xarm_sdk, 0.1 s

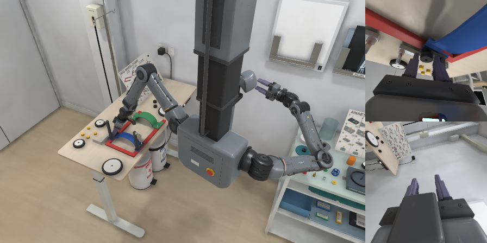R 512 28 1335, 9 99 6, 2 -6 100, 44. L -53 761 939, -28 42 -86, -84 -55 0, 37. Base. Camera -818 -484 2228, 58 48 -66, 63 -77 -1
right.set_servo_cartesian([512.3, 27.6, 1335.1, 86.4, -1.2, 174.8])
right.set_gripper_position(402)
left.set_servo_cartesian([-53.1, 761.4, 939.1, -180.0, 30.2, -56.8])
left.set_gripper_position(335)
base.move(0.0, 0.0, 0.0)

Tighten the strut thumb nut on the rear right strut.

right.set_servo_cartesian([512.3, 27.6, 1335.0, 86.4, -1.3, 174.8])
left.set_servo_cartesian([-53.5, 761.6, 939.0, -180.1, 30.1, -56.6])
